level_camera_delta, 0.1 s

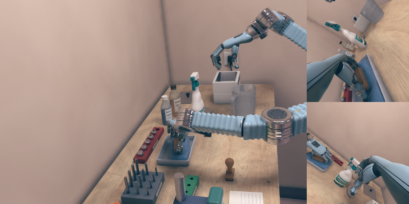R 272 414 1317, 0 100 0, -95 0 32, 58, tips 16 52 128, 25 126 127, 7 126 127, -11 127 123, -27 130 106. L 19 663 1135, -31 95 2, -5 0 -100, 93, tips 16 -33 129, 25 -142 127, 6 -142 128, -11 -137 122, -28 -140 106. Camera 714, -5 38 92, 99 13 0

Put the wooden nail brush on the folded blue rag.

R500500500500500500501t500500500i500500500m500500500r500500500l500500501 L500499500500500500501t501498499i500497500m500497500r500496500l500497500
